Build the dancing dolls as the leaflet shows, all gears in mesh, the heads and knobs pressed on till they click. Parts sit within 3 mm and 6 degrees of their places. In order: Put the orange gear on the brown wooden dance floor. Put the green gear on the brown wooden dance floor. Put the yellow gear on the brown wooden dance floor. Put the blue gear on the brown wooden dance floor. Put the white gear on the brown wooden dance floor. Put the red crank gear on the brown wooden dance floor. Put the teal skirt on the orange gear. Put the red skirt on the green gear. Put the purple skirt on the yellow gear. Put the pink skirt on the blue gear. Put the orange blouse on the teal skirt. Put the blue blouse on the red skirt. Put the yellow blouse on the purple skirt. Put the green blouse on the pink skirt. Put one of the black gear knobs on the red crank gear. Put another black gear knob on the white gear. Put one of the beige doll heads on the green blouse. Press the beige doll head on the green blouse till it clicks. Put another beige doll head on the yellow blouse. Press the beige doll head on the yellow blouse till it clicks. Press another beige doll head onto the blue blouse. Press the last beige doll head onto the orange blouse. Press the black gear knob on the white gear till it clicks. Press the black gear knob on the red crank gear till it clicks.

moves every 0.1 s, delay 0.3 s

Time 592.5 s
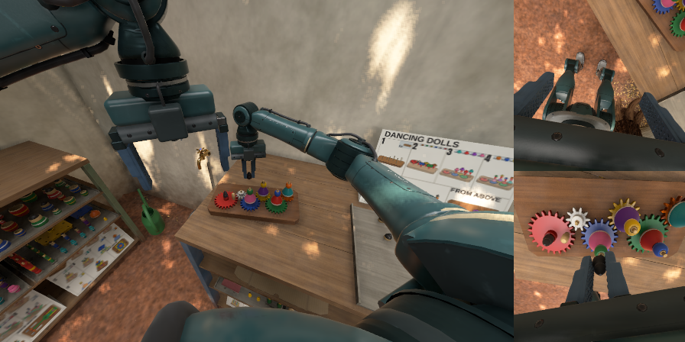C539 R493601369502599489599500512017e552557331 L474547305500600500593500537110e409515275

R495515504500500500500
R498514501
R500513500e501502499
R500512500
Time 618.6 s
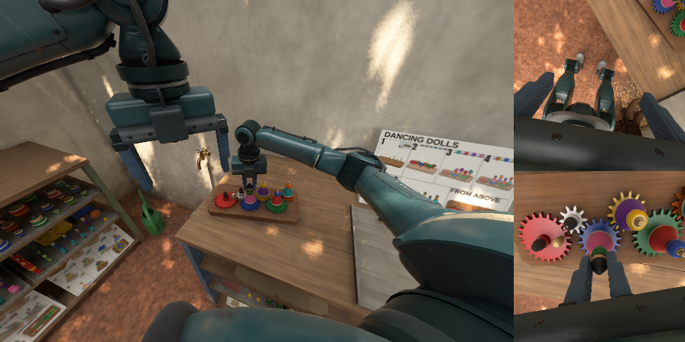C539 R496610362499600499600501504024e563565328 L474548305500600500593500537110e409515275

hold
hold
hold
hold
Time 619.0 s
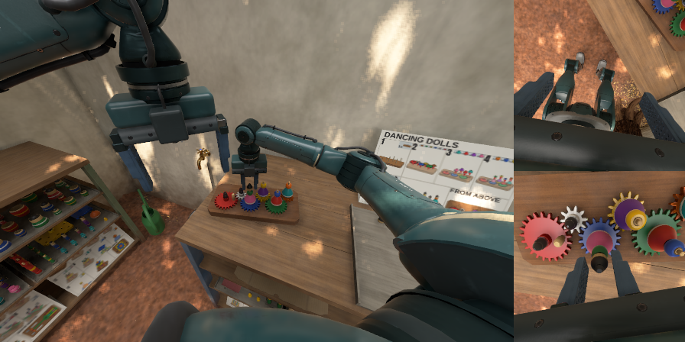C539 R497610362499600499600501504031e563564328 L474548305500600500593500537110e409515275

hold
R500501500
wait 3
R499501499
R499502499500500500470
hold
R500501500
hold
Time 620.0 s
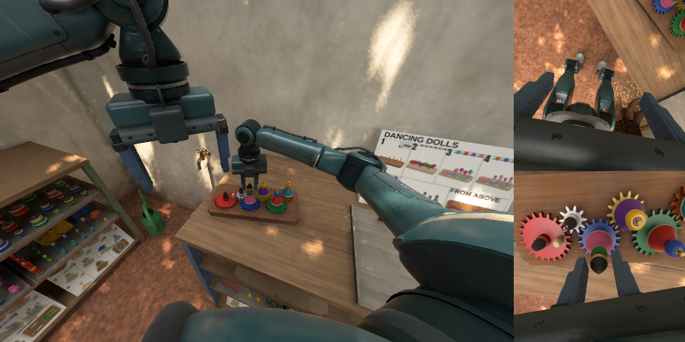C539 R497611362499600499600501504031e563565328 L474548305500600500593500537110e409515275

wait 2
R500499500
R499497500
R499495500
R499493500
R499492499
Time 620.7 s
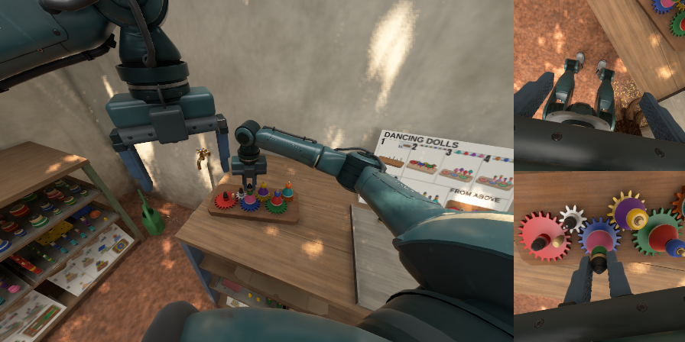C539 R496611362499600499600501504020e563565328 L474548305500600500593500537110e409515275

R499493499
hold
hold
hold
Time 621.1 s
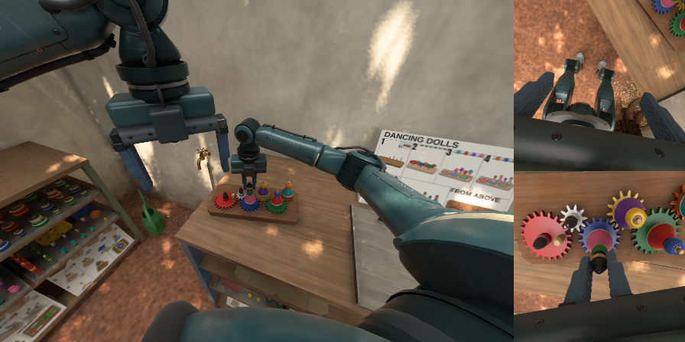C539 R496609362499600499600501504020e563564329 L474548305500600500593500537110e409515275

hold
R501502501
R502504501
R501505501
R501504500
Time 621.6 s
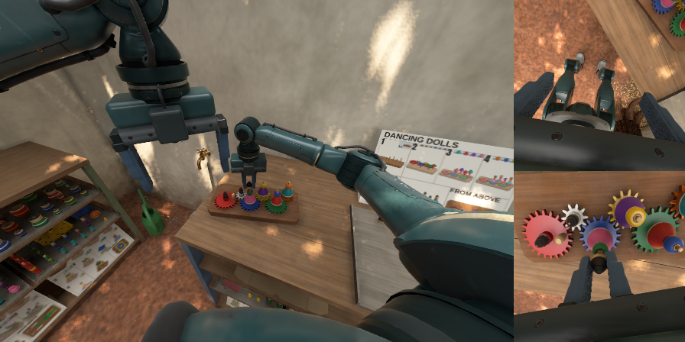C539 R496608362499600499600501504020e563564329 L474548305500600500593500537110e409515275

R501505500
R502505500
hold
hold
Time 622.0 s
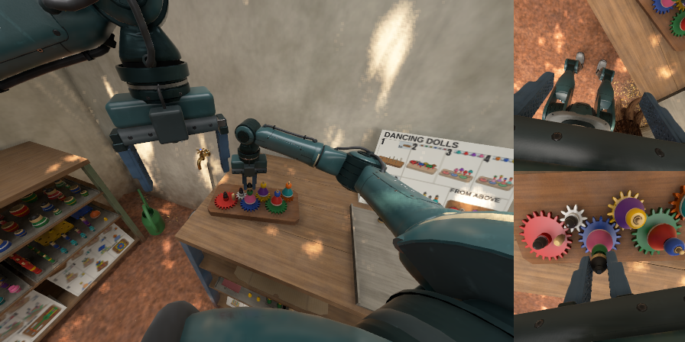C539 R497610362499600499600501504020e563565328 L474548305500600500593500537110e409515275

R502505500
R502506500
R502507501
R502508501500500499500
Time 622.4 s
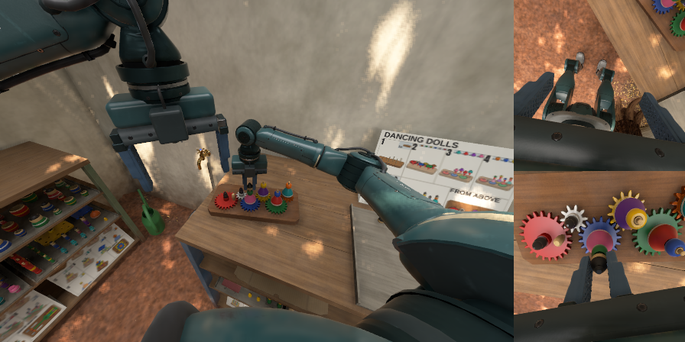C539 R497610362498600500600502504020e564565328 L474548305500600500593500537110e409515275

R502509501
R502510501
R502509501
R502510501
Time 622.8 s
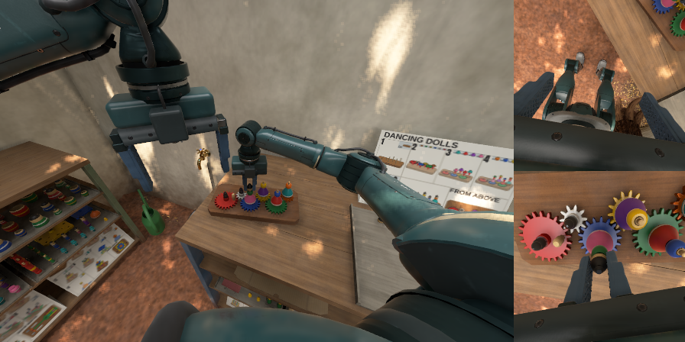C539 R497611362499600500600501504020e564565328 L474548305500600500593500537110e409515275

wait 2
R501508501
R501506501
R501504501
R501502501
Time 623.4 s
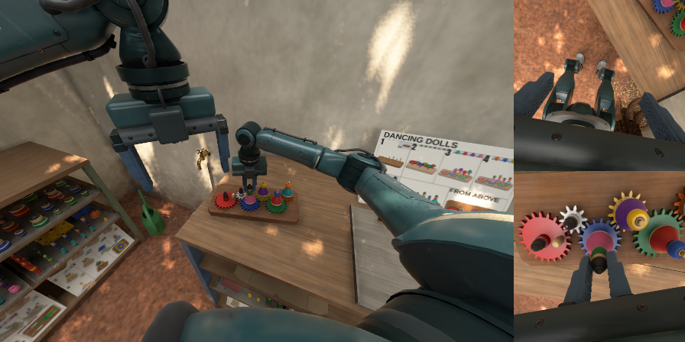C539 R496612362498600500600502504020e564566328 L474548305500600500593500537110e409515275

R501500501
R501498501
hold
hold
R501498501501500500516
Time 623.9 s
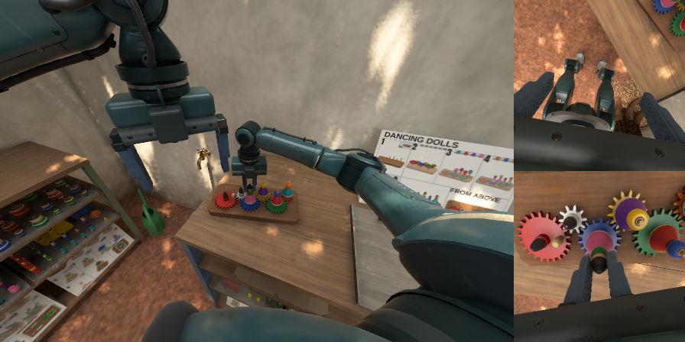C539 R497612362499600499600501504020e563565328 L474548305500600500593500537110e409515275

hold
R500499500500500500500
hold
hold
hold
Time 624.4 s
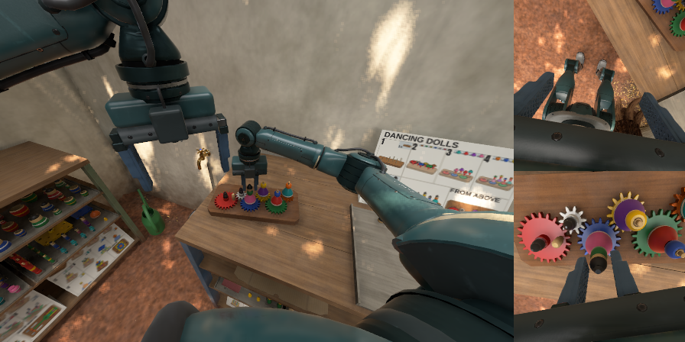C539 R497611362499600500600501504036e563565328 L474548305500600500593500537110e409515275

R501497500e501495502
R501493500
R500486500
R501481500
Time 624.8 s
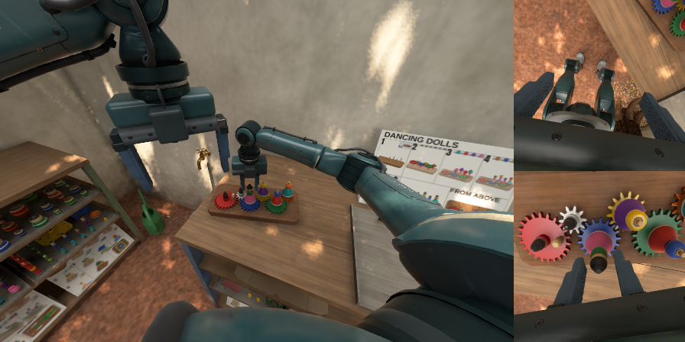C539 R497611362499600500600501504036e564564328 L474548305500600500593500537110e409515275

R504480499
R508482498
R515488495
R523495494500501500500
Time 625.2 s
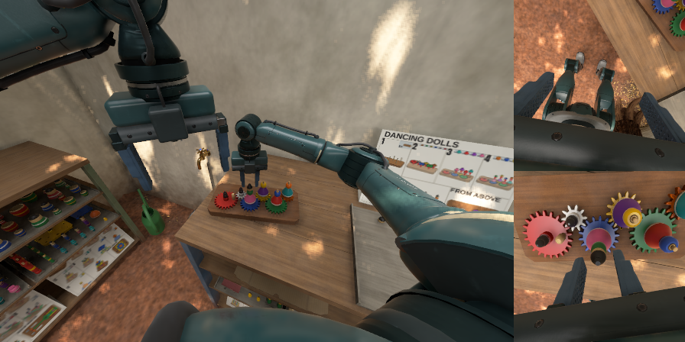C539 R497604362499600500600501504036e564561329 L474547305500600500593500537110e409515275

R532499492500502500500
R538500491499502500500
R542500490499502500500
R546502490500503499500
